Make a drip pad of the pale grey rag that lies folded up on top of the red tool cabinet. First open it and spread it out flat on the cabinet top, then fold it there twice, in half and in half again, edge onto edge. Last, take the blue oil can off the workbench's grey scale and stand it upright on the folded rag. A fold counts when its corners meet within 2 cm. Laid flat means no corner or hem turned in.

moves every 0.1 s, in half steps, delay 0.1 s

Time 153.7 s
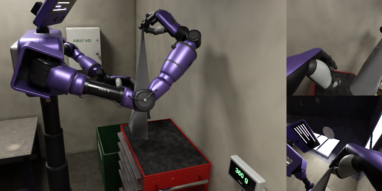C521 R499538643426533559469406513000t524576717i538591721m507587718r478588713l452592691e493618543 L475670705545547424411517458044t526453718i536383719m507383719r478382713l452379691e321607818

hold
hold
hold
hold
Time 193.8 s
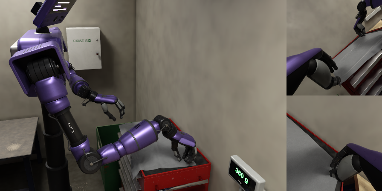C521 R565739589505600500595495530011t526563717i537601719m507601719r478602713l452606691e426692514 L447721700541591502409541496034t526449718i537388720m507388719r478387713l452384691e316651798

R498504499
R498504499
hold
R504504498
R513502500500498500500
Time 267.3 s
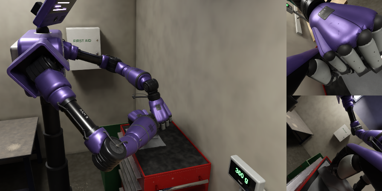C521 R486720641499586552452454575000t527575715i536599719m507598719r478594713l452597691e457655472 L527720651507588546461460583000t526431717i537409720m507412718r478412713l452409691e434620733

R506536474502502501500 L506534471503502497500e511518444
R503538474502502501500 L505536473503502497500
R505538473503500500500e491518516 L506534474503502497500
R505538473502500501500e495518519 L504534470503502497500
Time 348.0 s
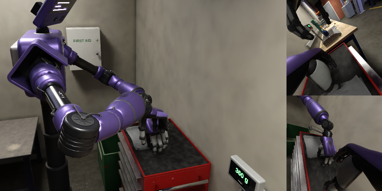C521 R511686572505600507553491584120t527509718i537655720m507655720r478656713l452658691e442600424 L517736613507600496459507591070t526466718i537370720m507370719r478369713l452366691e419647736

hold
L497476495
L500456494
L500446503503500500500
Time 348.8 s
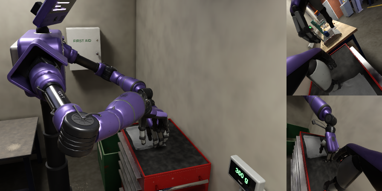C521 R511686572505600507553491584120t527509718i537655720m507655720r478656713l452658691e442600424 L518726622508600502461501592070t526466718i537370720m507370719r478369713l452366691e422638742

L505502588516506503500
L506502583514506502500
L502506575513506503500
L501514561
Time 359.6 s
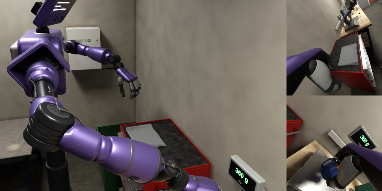C521 R570718455521597489594483530075t526531718i537632720m507633719r478633713l452634691e423588413 L466687736506600494421509561070t526466718i537370719m507370719r478369713l452366691e328601819

Rt500509500i500499500m500495500r500495500l500494500
Rt500504499i500498499m500500499r500497500l500498500
Rt501517497i500493498m500498498
Rt502527494i499484497m500493497r500499500
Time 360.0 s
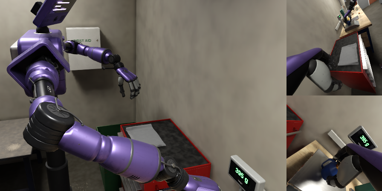C521 R570718455521597489594483530071t526533718i537630719m507631719r478627713l452629691e424588413 L466687736507600494421509561070t526466718i537370719m507370719r478369713l452366691e328601819

Rt502530494i499483497m500491498
Rt502531494i499480497m500489498r500498500l500499500
Rr500497500l500497500
Rm501489498
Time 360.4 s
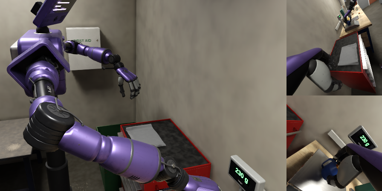C521 R570718455521597489594483530069t526535717i537629720m507630719r478625713l452628691e424588413 L466687737507600494421509561070t526466718i537370719m507370719r478369713l452366691e328601819

Rt503531493
hold
hold
hold
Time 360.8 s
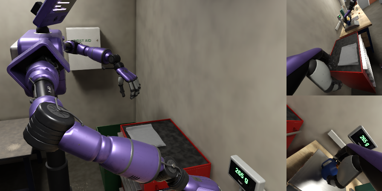C521 R570718455521597489594483530069t526535717i537629720m507630719r478623713l452626691e423588413 L466687737507600494421509561070t526466718i537370719m507370719r478369713l452366691e328601819

R496500499
hold
hold
R496480499 L497498500
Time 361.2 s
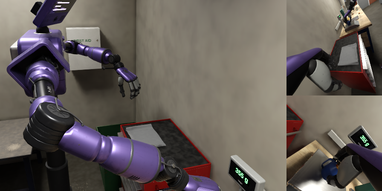C521 R570718455521597489594483530069t526535717i537629720m507630719r478623713l452626691e424588413 L466687737507600494421509561070t526466718i537370719m507370719r478369713l452366691e328601819

R494458500
R492444509
R485446524
R478454554
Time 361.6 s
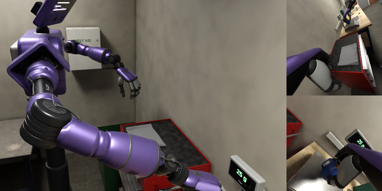C521 R569708457522597489594483530069t527535717i537629720m507630719r478623713l452626691e421583411 L466687737506600494421509561070t526466718i537370719m507370719r478369713l452366691e329601820

R470462582
R465472598
R463476600
R460478600
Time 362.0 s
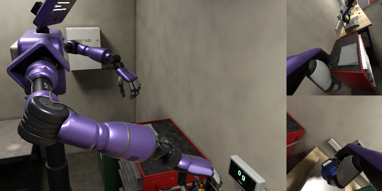C521 R564702477522597488594482529069t527535717i537629720m507630720r478623713l452626691e421583411 L466687737506600494421509561070t526466718i537370719m507370719r478369713l452366691e329601819

R460480600e541542519
R463480600
R461478608
R460484610500496503500
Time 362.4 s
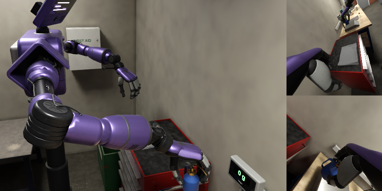C521 R557697498523597488594481529069t527535717i537629720m507630720r478623713l452626691e425587413 L467687736506600494421509561070t526466718i537370719m507370719r478369713l452366691e328601820

R462492601500494503500
R462498601500492503500
R462502598500492503500
R462502601502492501500
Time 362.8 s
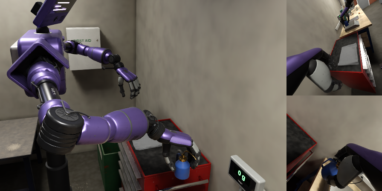C521 R549697520523597488593482532069t527535717i537629720m507630720r478623713l452626691e433596418 L466687736507600494421509561070t526466718i537370719m507370719r478369713l452366691e328601820

R461500603502492501500e563562550
R462498601502494501500e564562554
R463498600502494501500e563564558
R462500598500492503500e562566563
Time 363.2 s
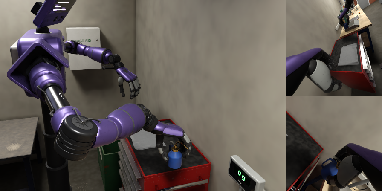C521 R542697543523597490592482535069t527535717i537629720m507630720r478623713l452626691e442606426 L466687737507600494421509561070t526466718i537370719m507370719r478369713l452366691e328601820

R463500600502492501500e563564568
R462500601502492501500e560564571
R462498601e561564577
R463498600500494500500e560560581
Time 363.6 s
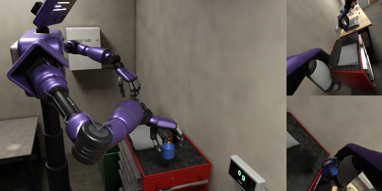C521 R535698565523597491590482539069t527535717i537629720m507630720r478623713l452626691e453619438 L466687737507600494421509561070t526466718i537370719m507370719r478369713l452366691e328601820

R462500601500492500500e557556584
R460498600502492501500
R460498600502492501500
R462500598502492501500
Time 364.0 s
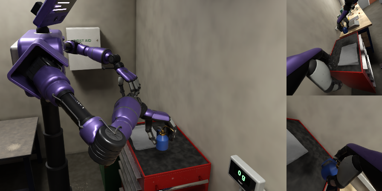C521 R527698587523597492588482543069t527535717i537629720m507630720r478623713l452626691e463630455 L466687737507600494421509561070t526466718i537370719m507370719r478369713l452366691e328601820

R462500598500492500500e545542598
R463498600500492500500e543536601
R463496600e537536602
R460498600503494500500e530534601
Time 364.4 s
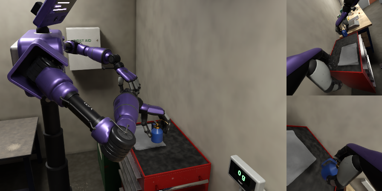C521 R520699609523597492587483547069t527535717i537629720m507630720r478623713l452626691e471639475 L467687737507600494421509561070t526466718i537370719m507370719r478369713l452366691e328601820

R462498598503492500500e526530600
R462496598503492500500e523526600
R462498598503492500500e517524601
R462500598503492500500e511522598
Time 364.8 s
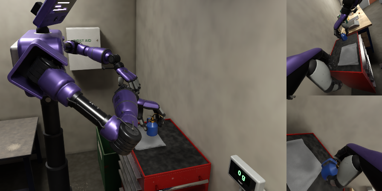C521 R513699632523597493585483550069t527535717i537629720m507630720r478623713l452626691e476646497 L466687737507600494421509561070t526466718i537370719m507370719r478369713l452366691e328601820

R461506596503492500500e507520595
R467516580e501518579
R475528560e495520559
R481536544504498498500e489520541
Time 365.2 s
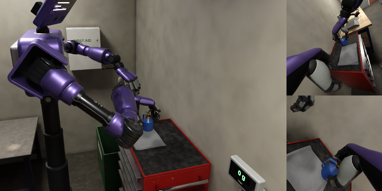C521 R507703650523597493583484553069t527535717i537629720m507630720r478623713l452626691e477651515 L466687737507600494421509561070t526466718i537370719m507370719r478369713l452366691e328601820

R483542536e487520531 L497498497
R486542535e487520528
R484544534e486520530
R483544536e484520531
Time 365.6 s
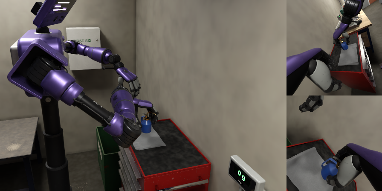C521 R504713659523597493583484553069t527535717i537629720m507630720r478623713l452626691e474655523 L466687737507600494421509561070t526466718i537370719m507370719r478369713l452366691e328601820

R486540532e486518530
R490524518e492510519
Re497502503
R498496496
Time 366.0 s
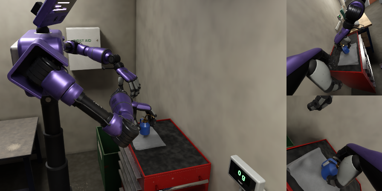C521 R503719664524597494583483553069t527535717i537629720m507630720r478623713l452626691e472658528 L466687737507600494421509561070t526466718i537370719m507370719r478369713l452366691e328601820

hold
hold
hold
hold
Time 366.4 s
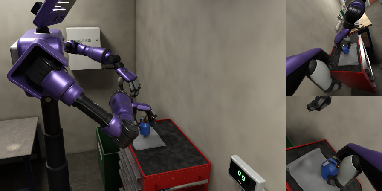C521 R503720664524597495583482553069t527535717i537629720m507630720r478623713l452626691e471658526 L466687737507600494421509561070t526466718i537370719m507370719r478369713l452366691e328601820

R498496499
hold
Rt501531493m500489497
hold
hold
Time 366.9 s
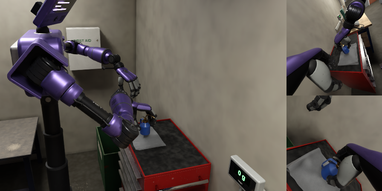C521 R503720664524597495583483553069t526535717i537629720m507630719r478623713l452626691e471658526 L466687737507600494421509561070t526466718i537370719m507370719r478369713l452366691e328601820

R497510497
R497524497
R496528499
R496522502
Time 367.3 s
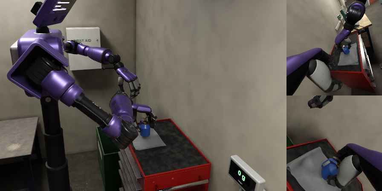C521 R503724663524597495583483553068t526535717i537629720m507630719r478623713l452626691e470660526 L466687737507600494421509561070t526466718i537370719m507370719r478369713l452366691e328601820

R496516499e501500508
R497512497e502498507
R498506499e502498507
R496506499500500500500e501498508
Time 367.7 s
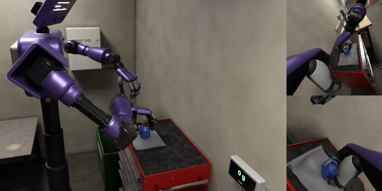C521 R503728663524597495583483553068t526535717i537629720m507630719r478623713l452626691e469661526 L466687737507600494421509561070t526466718i537370719m507370719r478369713l452366691e328601820

hold
hold
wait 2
R497500500
R497504500
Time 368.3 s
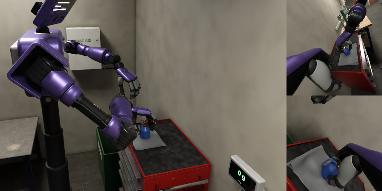C521 R503728664524597495583482553068t525535717i537629720m507630719r478623713l452626691e469661526 L466687737507600494421509561070t526466718i537370719m507370719r478369713l452366691e328601820

hold
R497502497
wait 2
R498496499
hold
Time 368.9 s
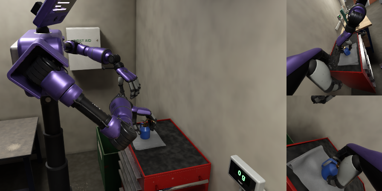C521 R503728663524597495583483553068t525535717i537629720m507630719r478623713l452626691e469661526 L466687737507600494421509561070t526466718i537370719m507370719r478369713l452366691e328601820

Rt504531494
hold
hold
R498496499
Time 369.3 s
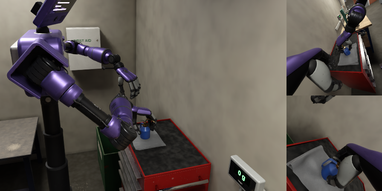C521 R503728663524597495583483553068t526535718i537629720m507630719r478623713l452626691e469661526 L466687737507600494421509561070t526466718i537370719m507370719r478369713l452366691e328601820

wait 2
R496496499
R496498499t502523496i499485498m501492498
Rt500508499i500495499m500497499
Rt500499500i500501500m500501500r500501500l500501500
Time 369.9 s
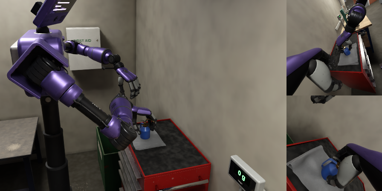C521 R503728663524597495583483553069t526534718i537629720m507630719r478623713l452626691e469661526 L466687737507600494421509561070t526466718i537370719m507370719r478369713l452366691e328601820

Rt500498500i500502500m500502500r500503500l500503500
Rt500497500i500503500m500503500r500504500l500504500
Rt500496500i500504500m500504500r500505500l500505500
Rt500489500i500512500m500512500r500517500l500517500
